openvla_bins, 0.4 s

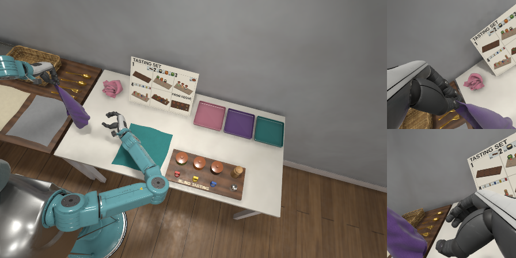R -460 -49 1127, -94 -12 31, 26 -85 46, 36, tips 15 21 124, 21 72 125, 4 73 125. L -604 -203 934, -1 47 89, -17 87 -46, 0, tips 12 -45 124, 21 -49 125, 3 -49 125. Base. Camera 2051, 10 -45 -89

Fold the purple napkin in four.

128 128 128 128 128 128 97 128 128 128 128 128 128 128 128 128 128 128 128 128 128 128 0 128 128 128 128 128 128 128 128 128 128 128 128
